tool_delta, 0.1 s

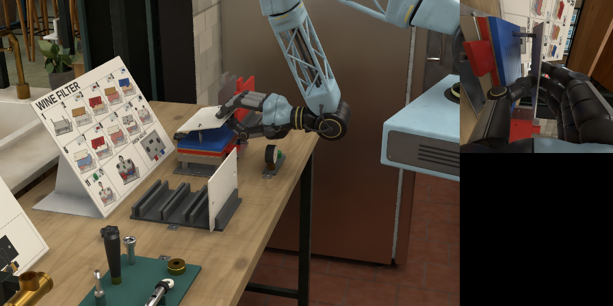R -19 553 1554, -95 5 32, -5 -100 0, 0, tips 0 -11 175, 30 10 177, 0 10 177, -30 9 178. Camera 684, -1 39 92, 100 2 0

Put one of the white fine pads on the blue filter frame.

R501493502510500500501t500527485i500486494m500486494r500482491
